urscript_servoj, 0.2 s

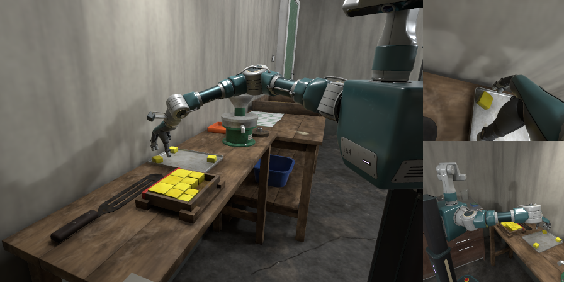R joints 107 59 -123 80 -117 63 -96, 627 -452 62, 1 0 -100, 63 -78 1, 90, tips 15 -6 125, 24 99 126, 7 99 126, -10 40 66, -21 39 59. Torso joints 604. Base. Camera 479 551 418, -6 -95 -30, -100 6 0
servoj([1.8642, 1.0278, -2.1546, 1.4034, -2.0471, 1.1020, -1.6787])
rq_move(17)
set_thumb([0.015, -0.006, 0.125])
set_index([0.024, 0.099, 0.126])
set_middle([0.007, 0.099, 0.126])
set_ring([-0.010, 0.040, 0.066])
set_little([-0.021, 0.039, 0.059])
set_torso([0.604])
set_base([0.000, 0.000, 0.0000])

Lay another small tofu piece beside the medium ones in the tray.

servoj([1.8331, 1.0122, -2.1565, 1.3758, -2.0593, 1.0739, -1.6662])
rq_move(18)
set_base([0.000, 0.000, -0.0001])
